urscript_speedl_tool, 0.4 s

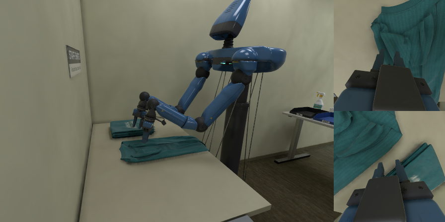R -206 451 1180, -25 96 -10, -96 -23 18, 35. L -121 456 960, -21 97 -10, 11 13 99, 30. Base. Camera 571, 1 27 96, 100 -3 0

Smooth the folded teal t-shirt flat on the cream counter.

speedl(in_tool([-0.019, 0.020, 0.008, 0.09, -0.06, -0.33]), a=5) # right
rq_move(169) # right
speedl(in_tool([0.025, 0.070, 0.038, -0.08, -0.16, -0.46]), a=5) # left
rq_move(175) # left
set_base([0.000, 0.000, 0.000])
